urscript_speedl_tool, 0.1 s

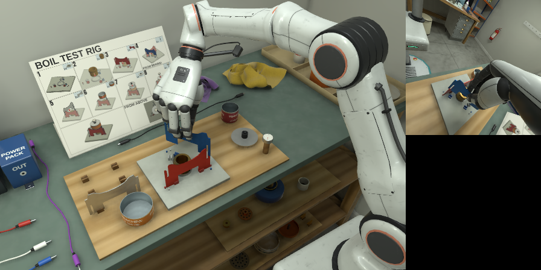R -47 630 688, -2 100 -5, -37 -5 -93, 0, tips 21 57 176, 33 76 177, 9 74 178, -14 61 79, -31 60 73. Base. Camera 1629, 0 68 73, 100 0 0

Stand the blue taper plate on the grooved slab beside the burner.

speedl(in_tool([0.002, -0.002, 0.080, 0.00, 0.00, 0.00]), a=5)
rq_move(255)
set_thumb([-0.011, -0.001, 0.006])
set_index([0.000, 0.000, 0.000])
set_middle([0.000, 0.000, 0.000])
set_ring([0.000, 0.000, 0.000])
set_little([0.000, 0.000, 0.000])
set_base([0.000, 0.000, 0.00])
